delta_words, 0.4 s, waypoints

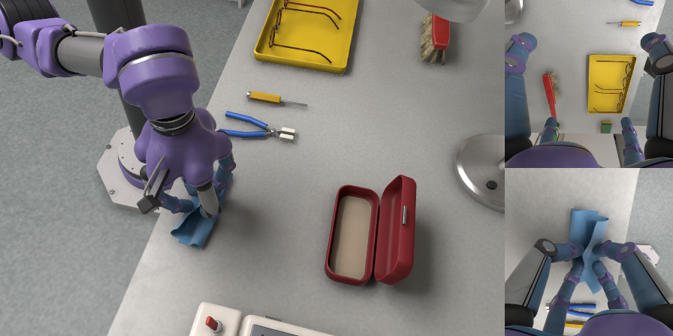R -88 595 375, 8 100 -2, -50 6 86, 27, tips 0 -25 179, 22 0 180, 0 22 180, -21 0 180. L 192 324 685, 0 100 0, -85 0 -53, 195, tips 0 110 179, 110 0 179, 0 -110 179, -110 0 179. Camera 622, 0 81 59, 100 0 0

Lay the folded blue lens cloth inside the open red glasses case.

R right 23 up 3 near 5 tipright 2 open 26t500489500i515500499m500515499r484500499 L right 0
